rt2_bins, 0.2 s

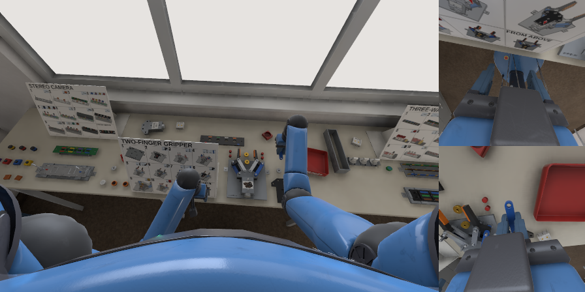R 550 -299 92, 0 0 -100, -3 -100 0, 15. L 306 107 101, 0 0 -100, -5 -100 0, 72. Base. Camera 99 1 886, 51 1 -86, 2 -100 0

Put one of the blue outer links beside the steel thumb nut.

0 129 123 111 129 127 125 229 128 128 128 128 128 128 59 128 128 128
